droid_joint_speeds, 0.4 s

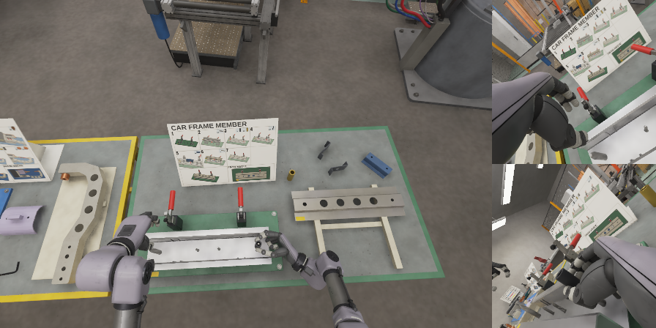R joints -3 5 53 117 -66 -44, 328 -46 118, -4 100 -1, 100 4 0, 16, tips 15 32 124, 22 62 125, 5 63 125, -12 43 55, -28 40 51. L joints -24 4 132 2 -71 3, 341 281 262, 0 0 -100, -100 0 0, 44, tips 15 -17 124, 23 -76 125, 5 -76 125, -11 -40 66, -27 -37 59. Torso joints 713. Base. Head 0 64. Camera 222 0 985, 44 0 -90, 0 -100 0

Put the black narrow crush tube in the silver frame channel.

[0.00, 0.00, 0.00, 0.00, 0.00, 0.00, 0.81, -0.005, -0.038, 0.011, 0.001, 0.021, 0.006, 0.000, 0.019, 0.006, 0.000, 0.000, 0.000, 0.000, 0.000, 0.000, 0.00, 0.00, 0.00, 0.00, 0.00, 0.00, 0.54, 0.000, 0.000, 0.000, 0.000, 0.000, 0.000, 0.000, 0.000, 0.000, 0.000, 0.000, 0.000, 0.000, 0.000, 0.000, 0.000, 0.000, 0.000, 0.000, 0.00, 0.00]
